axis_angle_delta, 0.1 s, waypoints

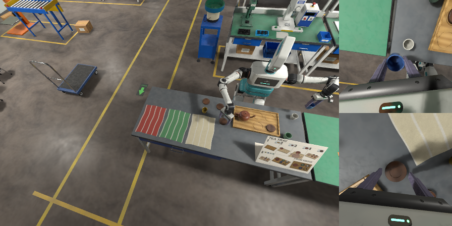R 577 -337 833, 0 0 -100, -64 -77 0, 97. L 314 402 977, 0 0 -100, 30 -95 0, 56. Base. Camera 1430 -566 2284, -48 -21 -85, -28 96 -8

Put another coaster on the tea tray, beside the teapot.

right position: -0.1 0.0 -1.3; rotation: 0.27 -0.91 -0.31 0.1
left position: 0.0 -0.1 0.0; rotation: -0.03 0.04 1.00 0.6; gripper: 4.0
base: 0.0 0.0 0.0
